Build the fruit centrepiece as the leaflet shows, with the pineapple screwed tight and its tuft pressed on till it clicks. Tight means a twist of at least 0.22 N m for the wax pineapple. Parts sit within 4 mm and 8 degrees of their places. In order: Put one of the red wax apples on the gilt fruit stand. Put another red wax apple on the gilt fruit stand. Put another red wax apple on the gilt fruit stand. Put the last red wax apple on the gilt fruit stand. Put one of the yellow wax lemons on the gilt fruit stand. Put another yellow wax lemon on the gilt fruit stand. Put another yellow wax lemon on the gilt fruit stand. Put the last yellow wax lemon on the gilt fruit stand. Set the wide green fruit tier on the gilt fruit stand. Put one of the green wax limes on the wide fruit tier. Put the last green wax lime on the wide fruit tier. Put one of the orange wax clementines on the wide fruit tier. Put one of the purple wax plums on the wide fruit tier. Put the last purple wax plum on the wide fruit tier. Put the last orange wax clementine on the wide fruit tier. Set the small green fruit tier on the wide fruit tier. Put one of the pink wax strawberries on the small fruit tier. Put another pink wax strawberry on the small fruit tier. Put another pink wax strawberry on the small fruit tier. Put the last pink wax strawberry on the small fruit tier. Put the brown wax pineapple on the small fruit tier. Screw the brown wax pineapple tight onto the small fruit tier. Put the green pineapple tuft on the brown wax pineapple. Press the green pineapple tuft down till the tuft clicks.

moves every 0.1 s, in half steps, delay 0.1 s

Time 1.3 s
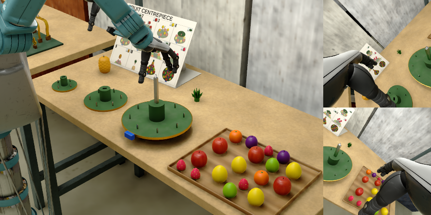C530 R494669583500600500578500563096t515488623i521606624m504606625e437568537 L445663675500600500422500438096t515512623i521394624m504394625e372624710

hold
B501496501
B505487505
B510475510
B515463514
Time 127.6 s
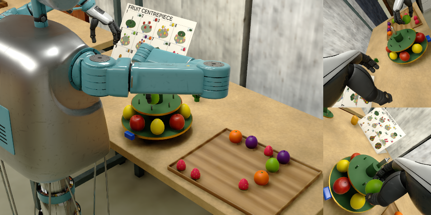C530 R486711627500600500527500596037t516521624i521571625m504573625e532656548 L441690702501600500402501520070t515496625i521411625m504410626e353669698

R438496574500510500500e467506620
R446498580500508500500t501519495e460502607
R468502586500508500500e462502585
R498504586502508500500e470502558
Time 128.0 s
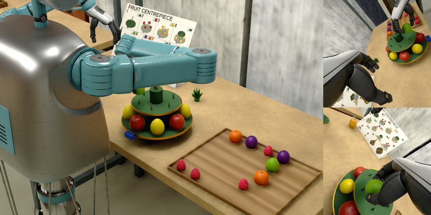C530 R474710644500600499533500594037t516521624i521571625m504573625e526658574 L441690702501600500402501520070t515496625i521411625m504410626e353669698

R520512576
R532516560502502500500
R527522542
R516528521
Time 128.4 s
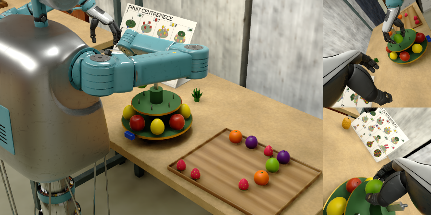C530 R478713659500600500536500593037t516521624i521571625m504573625e521659583 L441690702501600500402501520070t515496625i521411625m504410626e353669698

R506524506
R502512500t500513498i499492499m501495499
hold
Rt499513498
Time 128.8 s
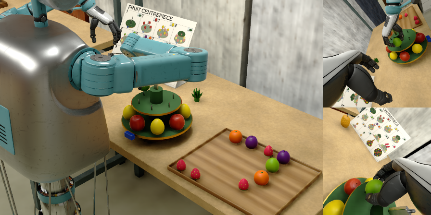C530 R479717661500600500536500593037t516520624i521572625m504573625e520662583 L441690702501600500402501520070t515496625i521411625m504410626e353669698

R500500500
R500502500
R498502500
R498504500
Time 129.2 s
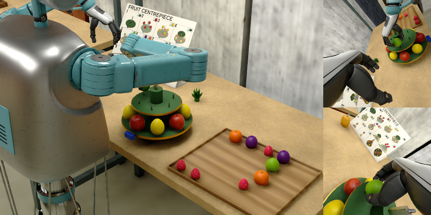C530 R479717661500600500536500593037t515520624i521571626m504573625e520662583 L441690702501600500402501520070t515496625i521411625m504410626e353669698

R498508500
R500510500t502514497
R500512500
R500514500
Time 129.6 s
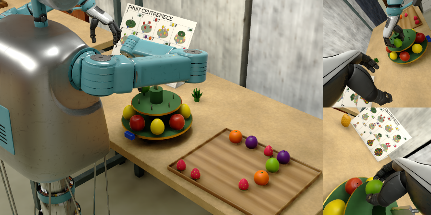C530 R479719661500600500536500593037t515520624i521571626m504573625e520663583 L441690702501600500402501520070t515496625i521411625m504410626e353669698

R500516500
R500516500
R500516500
R500512500
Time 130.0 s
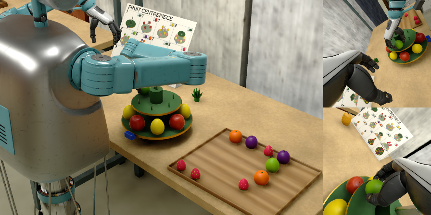C530 R478723661500600500536500593037t515520624i521572626m504573625e519665583 L441690702501600500402501520070t515496625i521411625m504410626e353669698

hold
hold
R500504500
R500506500
hold
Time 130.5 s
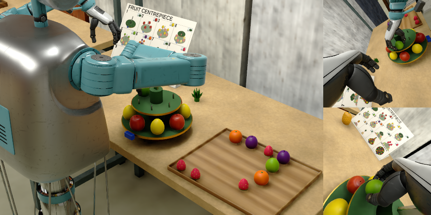C530 R478723661500600500536499593037t515520624i521571626m504573625e519666583 L441690702501600500402501520070t515496625i521411625m504410626e353669698

Rt501516497i499490498m500494498
Rt502518496i499489497m500493498
Rt502520496i499488497
Rt501515497i500491498m500495498
Rt500505500i500497500m500498500
Rt500499500i500501500m500501500
Rt500499500i500502500m500502500
Rt500498500i500502500m500502500
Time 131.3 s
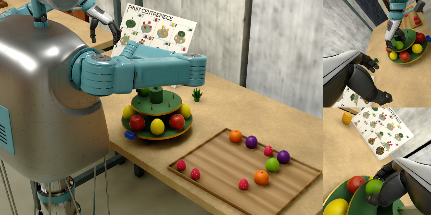C530 R478724661500600500536499593039t515519625i521572626m504574625e519666583 L441690702501600500402501520070t515496625i521411625m504410626e353669698

Rt500498500i500503500m500503500
Rt500495500i500507500m500505500
Rt500493500i500509500m501507500
Rt500495500i500506500m501505500
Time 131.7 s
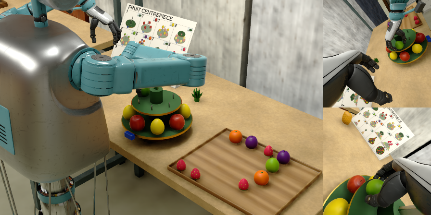C530 R478724661500600500536500593050t515514625i521579626m504579625e519666583 L441690702501600500402501520070t515496625i521411625m504410626e353669698

hold
hold
hold
R500482500t500497500i500503500m500502500e502482504
R500460498
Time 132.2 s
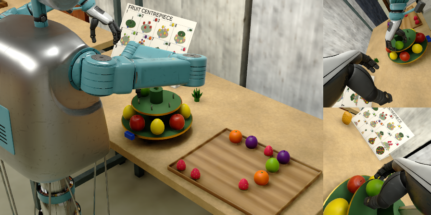C530 R478723661500600500536500593056t515511625i521582626m504582625e519665583 L441690702501600500402501520070t515496625i521411625m504410626e353669698

R495444490t500498500
R484442477498502500500
R465456455498512500500
R455474436500524500500
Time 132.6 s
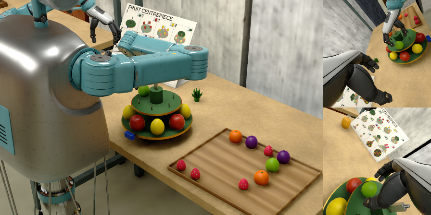C530 R475712656500600500539500592060t515509625i521584626m504584625e520659584 L441690702501600500402501520070t515496625i521411625m504410626e353669698

R468492421500530500500e496502504
R492502415500530500500e507504488
R526508418498530500500e521508465
R550512423498530500500e528510446
